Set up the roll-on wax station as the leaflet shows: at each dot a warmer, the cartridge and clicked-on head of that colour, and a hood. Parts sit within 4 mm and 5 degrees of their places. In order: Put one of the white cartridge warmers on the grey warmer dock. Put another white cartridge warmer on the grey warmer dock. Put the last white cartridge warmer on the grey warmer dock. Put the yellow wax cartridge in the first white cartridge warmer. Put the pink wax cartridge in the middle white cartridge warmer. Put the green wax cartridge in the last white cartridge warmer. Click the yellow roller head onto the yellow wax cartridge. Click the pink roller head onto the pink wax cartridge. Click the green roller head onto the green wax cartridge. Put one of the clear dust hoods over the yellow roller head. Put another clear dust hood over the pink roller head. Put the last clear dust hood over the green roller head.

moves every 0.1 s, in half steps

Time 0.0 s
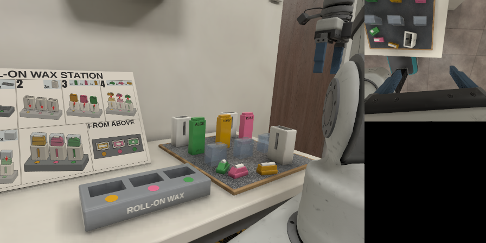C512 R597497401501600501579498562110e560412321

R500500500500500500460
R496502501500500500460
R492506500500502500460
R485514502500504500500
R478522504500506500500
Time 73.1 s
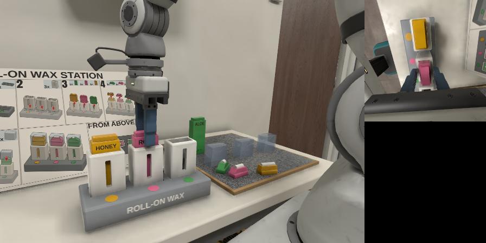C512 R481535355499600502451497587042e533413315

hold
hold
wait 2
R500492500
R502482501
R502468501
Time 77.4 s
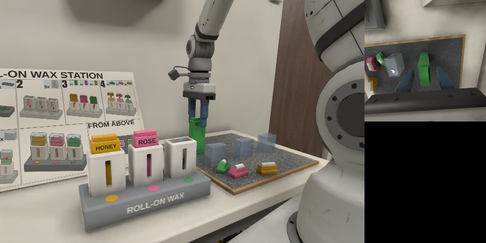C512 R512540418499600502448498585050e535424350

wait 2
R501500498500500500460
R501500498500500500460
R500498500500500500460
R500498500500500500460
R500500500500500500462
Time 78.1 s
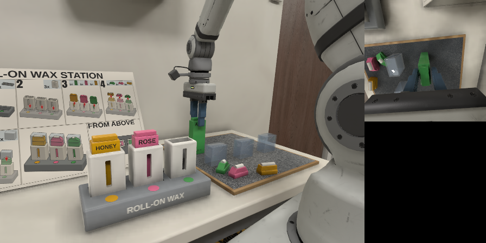C512 R512540418499600502448498585025e535424350

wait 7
R500502500
hold
hold
R500496500
R500486500
R500470500
R499454502
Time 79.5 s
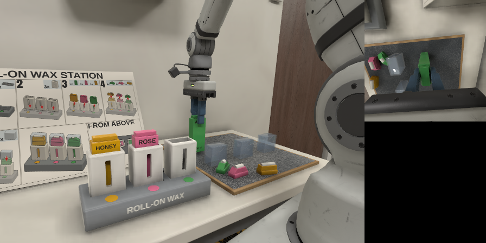C512 R512537418499600502448498585023e535423348

R499440502
R499426502
R500416500500502500500
R501412498
R498418485
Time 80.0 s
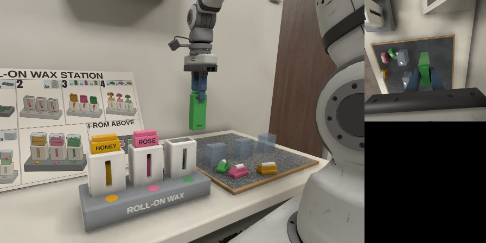C512 R512517418499600502448498586023e538418340

R494428465500502500500
R487446440
R483468419
R479488410498502499500
R479496412
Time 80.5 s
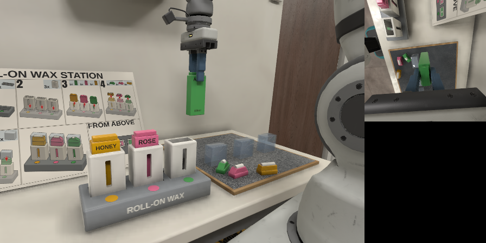C512 R508505401500600502450498586023e542413323

R478500414
R478498414499502502500
R481498413
R480498414498502499500
R481502419498502499500
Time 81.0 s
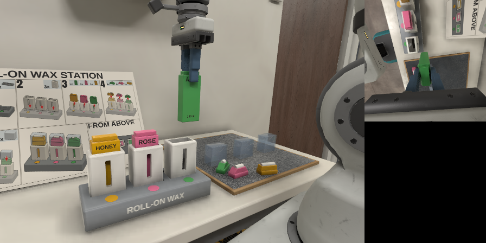C512 R503505378500600502451498587023e548410307

R482506428
R488510442
R490516457
R492518477
R496516493
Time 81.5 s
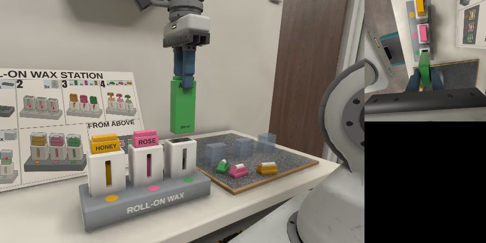C512 R499508364500600502451498587023e552410301

hold
hold
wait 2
R500500500
R500502500
R498506499500498500500
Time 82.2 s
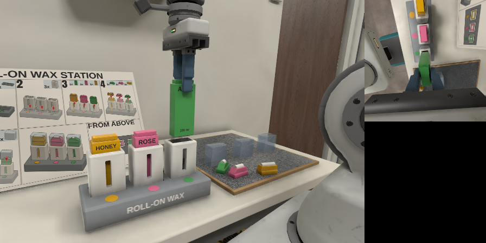C512 R499509364499600501451498587023e552410302

R496510499
R496510499
R498510499
R500510500
R502512501
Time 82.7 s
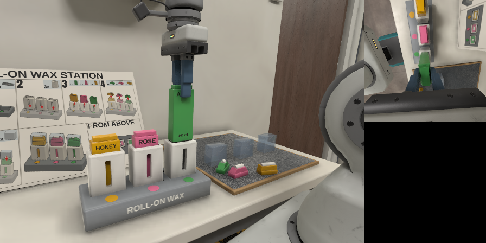C512 R498512364499600501451498587023e551410303

R502512501
R500512500
R500510500
R500510500
R502510501
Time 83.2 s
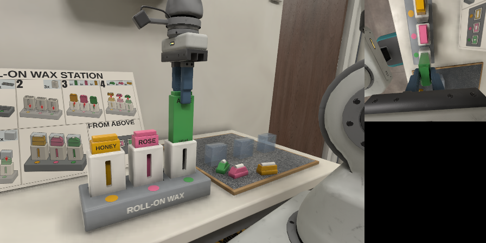C512 R499516364499600501451498587023e549410304

R500510500
R501510498
R501512498
R500512500
R500510500
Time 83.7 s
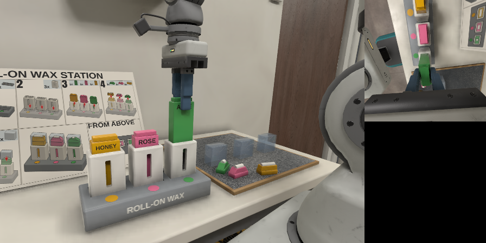C512 R499519364499600502451498587023e548410306

R502510501
R502510501
R500510500
R498510499
R501510498
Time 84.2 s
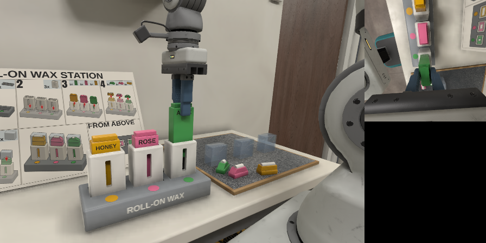C512 R499522364499600502451498587023e547410308

R501510498
R500510500
R500510500
R500510500
R501510498
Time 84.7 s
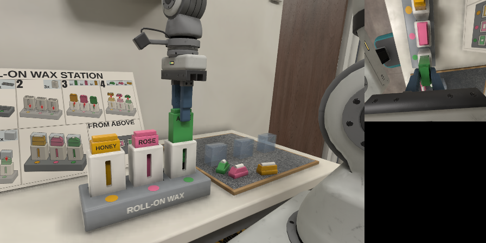C512 R499525364499600501451498587023e545410309

R501510498
R500510500
R500510500
R500512500
R500512500
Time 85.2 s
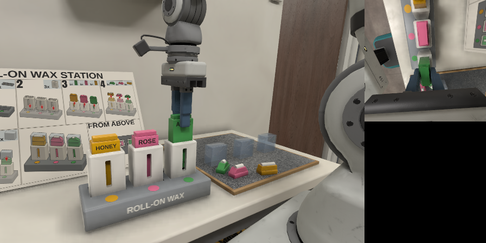C512 R499528364499600502451498587023e544411311

R500510500
R500510500
R500510500
R500510500
R500510500
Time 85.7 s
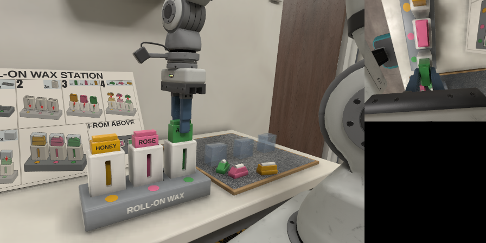C512 R498531364499600501451498587023e542411313

R500510500
R500510500
R500512500
R500512500
R500510500
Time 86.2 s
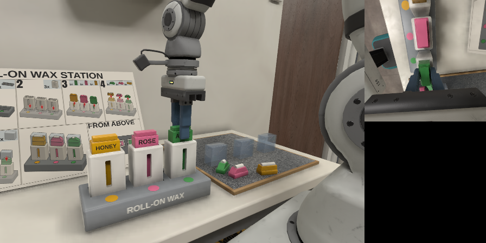C512 R498535364499600501451498587023e540411315

R502506501
R502504501
R500498500
hold
R500500500
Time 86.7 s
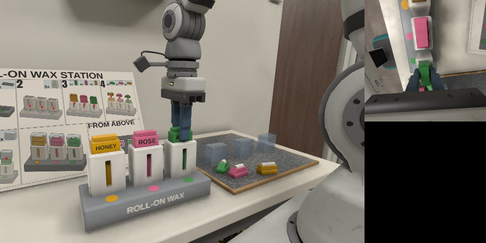C512 R498535364499600501451499587023e540412315

hold
hold
hold
R500500500500500500517
hold
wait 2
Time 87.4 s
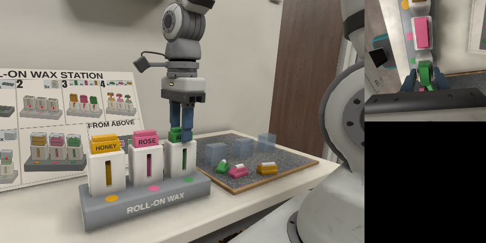C512 R499535364499600501451498587040e540412315

hold
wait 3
R500492500
R500482500
R501470498
R502460499
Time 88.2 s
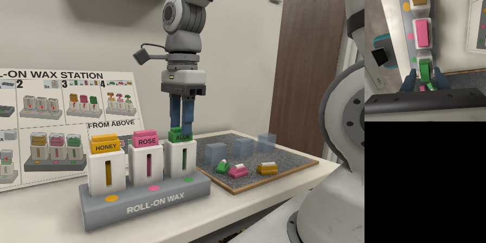C512 R499530364499600502451498587040e542411313

R514448502
R529446507501502498500
R555464511500506500500
R577486515500508500500
R587500518500510500500
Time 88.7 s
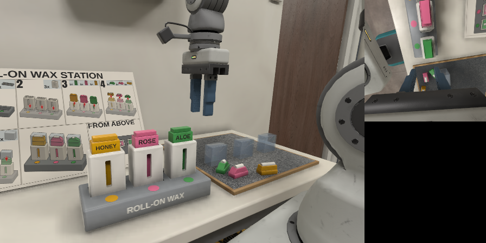C512 R512521367499600502455498589040e550410304

R586508520501512498500
R583516523501512498500
R581522529501510498500
R579528530501510498500
R577532530501510498500
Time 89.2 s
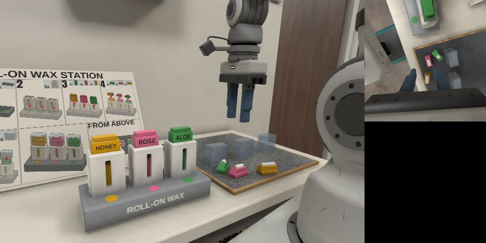C512 R534527373499600502464498593040e551410304

R575536529500510500500
R574536531500512500500
R576536533501512498500
R572538532501510498500
R557548526501508498500
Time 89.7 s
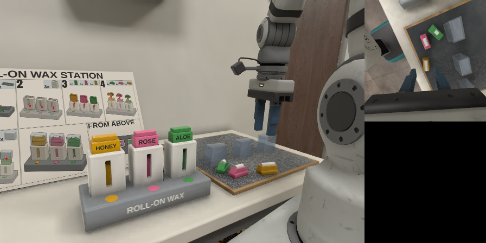C512 R551535381499600502473498596040e552411317

R540558519501506498500
R522556509501504498500
R508548502
R501534498
R499522498
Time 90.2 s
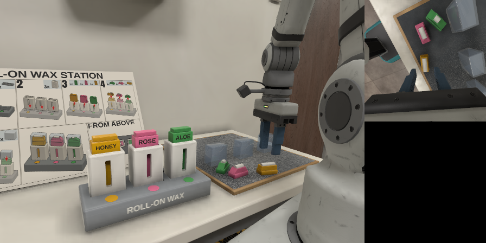C512 R557549383500600502476498597040e553414331

R500510500
hold
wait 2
R500502500
R500506500
R501510498
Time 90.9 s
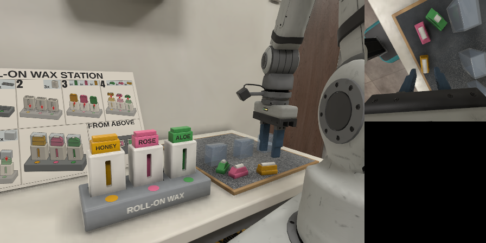C512 R557550383500600502476498597040e553415333

R501510498
R501510498
R501512498
R500512500
R500510500
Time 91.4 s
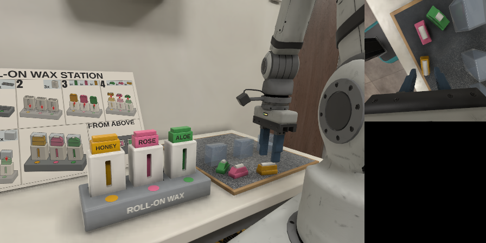C512 R557553383500600502476498597040e554416336

R500510500
R501512498
R498512499
R498510499
R500510500
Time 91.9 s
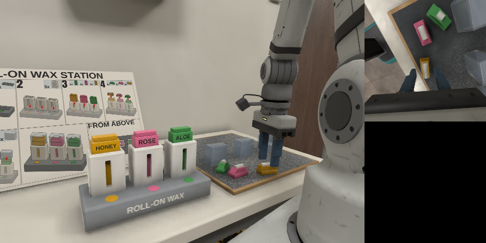C512 R557556383500600502476498597040e554417339

R500512500
R500514500
R500512500
R500510500
R500508500
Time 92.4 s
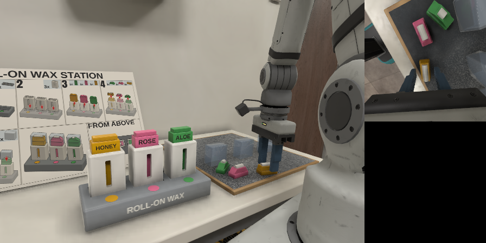C512 R557559383500600502476498597040e554419343

R500506500
R500502500
hold
hold
R500500500500500500460
hold
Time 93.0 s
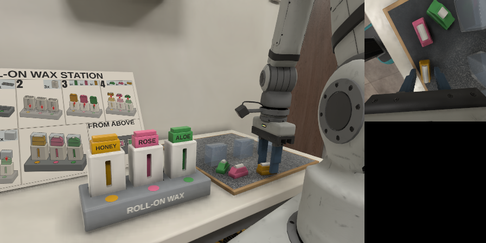C512 R557560383500600502476498597040e554419344

hold
hold
hold
hold
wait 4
R500492500
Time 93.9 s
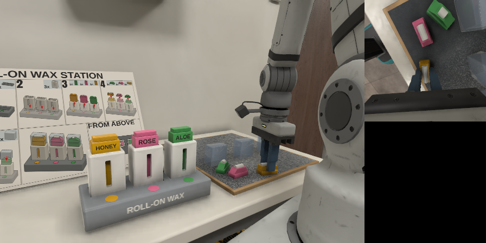C512 R557560383500600502476498597017e554419344

R500482500
R500468500
R500456500
R497442497
R487432494
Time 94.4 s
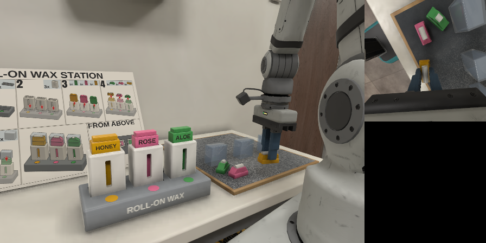C512 R556551383500600502476498597017e553415333

R472428489
R457430485
R446438479
R439444475499498502500
R435446474499494502500
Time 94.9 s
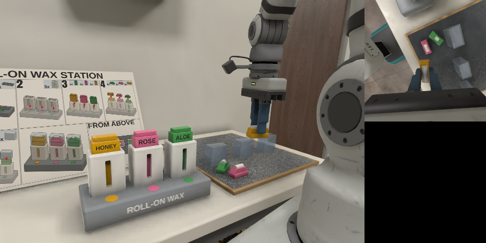C512 R546534379500600502476498597017e551411312

R433446473498492499500
R431448473498492499500
R428454474499492502500
R425466473499492502500
R421476470499492502500
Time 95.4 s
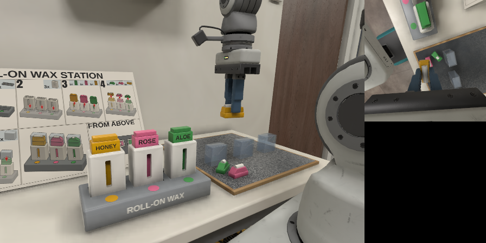C512 R526520371500600502468498595017e552410300

R418488467499492502500
R419496465499492502500
R416500466498492501500
R412500467498490501500
R412502465499490502500
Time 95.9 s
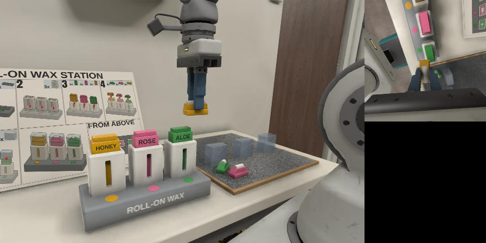C512 R504518361500600502461499592017e552410302

R415504464499492502500
R418504467499492502500
R415502470499492502500
R416502468499492502500
R416502466499492502500
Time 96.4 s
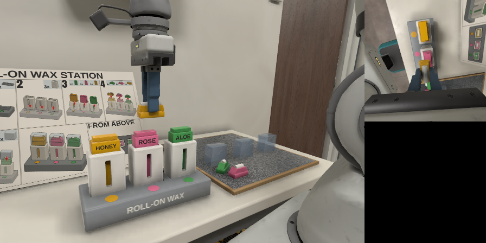C512 R481518352500600502454498589017e544410308

R422504468
R429508472498496501500
R444516479
R459524483500500500500
R478524489
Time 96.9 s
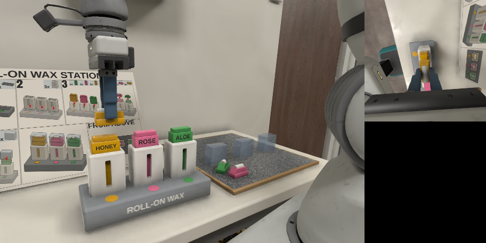C512 R465521346500600502452499588017e533412311

R493518496
R500508500
hold
hold
R501502498
R499506498499498502500
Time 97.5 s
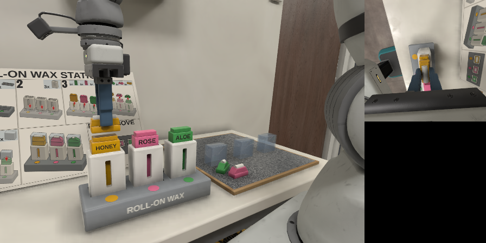C512 R464524345500600502452498588017e531413312

R497508497
R499508498
R499508498
R500508500
R500506500
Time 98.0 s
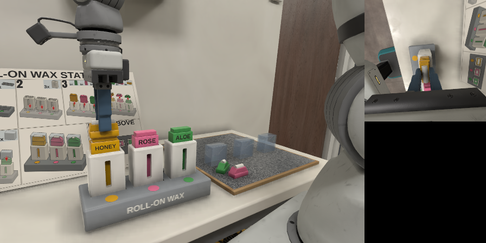C512 R463526344499600501451498587017e530413313

R500506500
R500508500
R500510500
R500500500
hold
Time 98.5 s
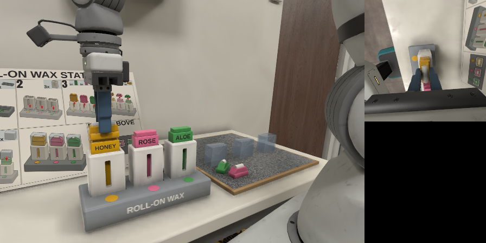C512 R463527344499600501451498587017e529413313

R500498500
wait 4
R500500500
R502502501
R502504501
hold
R502506501
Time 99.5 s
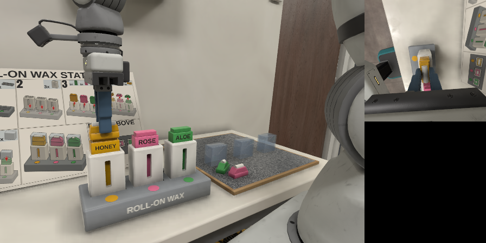C512 R463527344498600501451498587017e529413313

R502508501
R502510501
R500512500
hold
R500512500
hold
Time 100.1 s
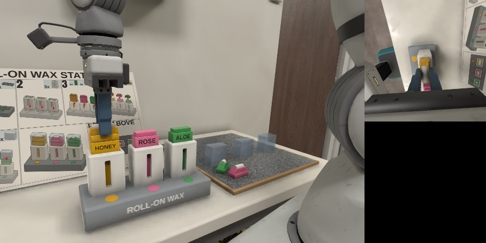C512 R463528344499600501451498587017e529413313

R502510501
R502512501
R501514498
hold
R500516500
R502518501
R502520499
